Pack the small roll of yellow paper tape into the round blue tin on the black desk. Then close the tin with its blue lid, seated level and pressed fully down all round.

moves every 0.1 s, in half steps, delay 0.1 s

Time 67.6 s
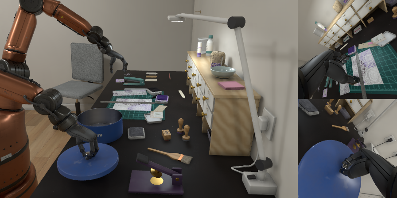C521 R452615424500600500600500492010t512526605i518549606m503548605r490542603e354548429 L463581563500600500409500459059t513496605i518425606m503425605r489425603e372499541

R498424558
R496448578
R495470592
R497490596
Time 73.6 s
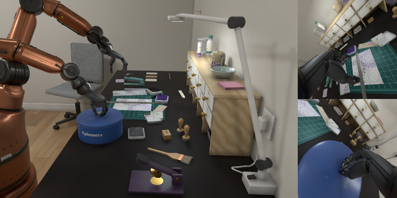C521 R449612494501600505600500492019t513522605i518554606m503553605r489548603e355537472 L463581564500600500409500459059t513496605i518425606m503425605r489425603e372499541

R500474500498500502500t499485499i499515499m500516500r500519499
R498456498t499497500i500505500
R497440492498500500500t500503501
R492424477498500500500t500503501i500499501
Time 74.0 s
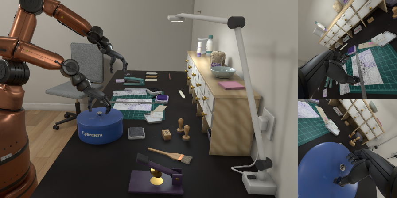C521 R449607494500600503600500492064t513500604i517577605m503576605r489576602e354535471 L463581564500600500409500459059t513496605i518425606m503425605r489425603e372499541

R484416462t500502500
R477420444498500502500
R473432431496500502500
R471446429
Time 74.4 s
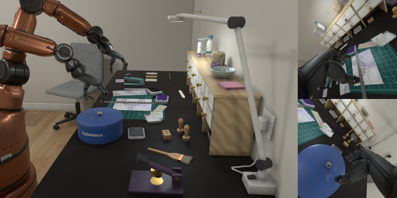C521 R446590486500600502600500492061t513503604i518576606m503576605r489576602e349525465 L463581564500600500409500459059t513496605i518425606m503425605r489425603e372499541

R474458435498500500500
R479468448
R486476462
R492486481
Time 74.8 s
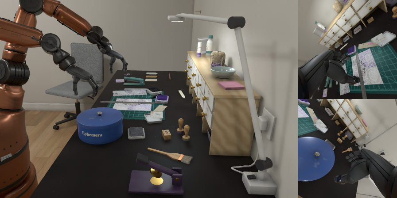C521 R440580473500600500600500492061t513503604i518576606m503576605r489576602e342517456 L462581564500600500409500459059t513496605i518425606m503425605r489425603e372499541

hold
hold
R500500500
hold
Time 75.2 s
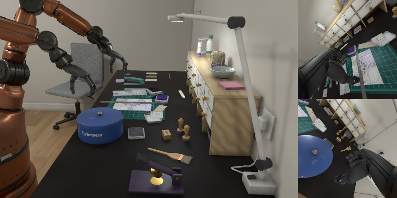C521 R439579470500600500600500492061t513503604i518576606m503576605r489576602e341516455 L463581564500600500409500459059t513496605i518425606m503425605r489425603e372499541

hold
hold
hold
hold
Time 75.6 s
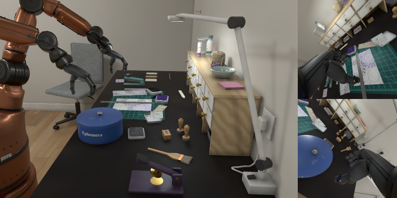C521 R439579470500600500600500492061t513503604i518576606m503576605r489576602e341516455 L463581564500600500409500459059t513496605i518425606m503425605r489425603e372499541

hold
hold
hold
hold
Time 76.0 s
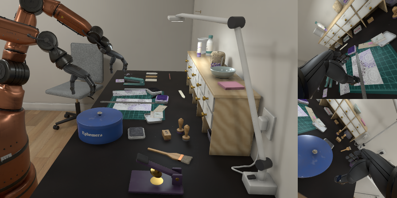C521 R439579470500600500600500492061t513503604i518576606m503576605r489576602e341516455 L463581564500600500409500459059t513496605i518425606m503425605r489425603e372499541

done
